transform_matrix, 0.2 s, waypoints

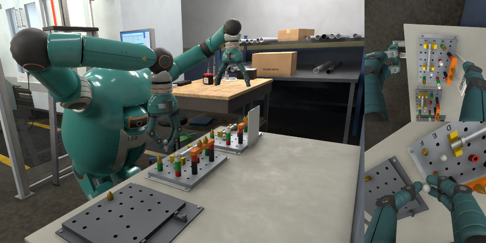R 443 -197 122, 0 -1 -100, 40 92 -1, 6, tips 0 -13 145, 12 10 146, -12 11 147. L 417 333 227, 0 0 -100, 100 -1 0, 126, tips 0 75 145, 12 -74 147, -12 -74 147. Base. Camera 908 -757 390, -56 78 -27, 82 57 -4
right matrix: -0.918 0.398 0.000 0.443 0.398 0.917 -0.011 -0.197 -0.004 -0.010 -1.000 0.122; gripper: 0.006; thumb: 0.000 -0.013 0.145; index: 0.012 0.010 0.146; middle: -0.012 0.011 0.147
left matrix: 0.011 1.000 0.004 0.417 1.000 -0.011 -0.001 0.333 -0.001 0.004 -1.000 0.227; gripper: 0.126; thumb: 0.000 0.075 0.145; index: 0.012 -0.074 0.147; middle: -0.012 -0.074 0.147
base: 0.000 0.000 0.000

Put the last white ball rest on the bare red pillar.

right matrix: -0.964 0.266 0.005 0.454 0.266 0.964 -0.003 -0.148 -0.006 -0.001 -1.000 0.119; gripper: 0.000; thumb: 0.000 -0.006 0.142; index: 0.012 0.006 0.144; middle: -0.012 0.005 0.145
left matrix: 0.012 1.000 0.003 0.417 1.000 -0.012 -0.001 0.333 -0.001 0.003 -1.000 0.226
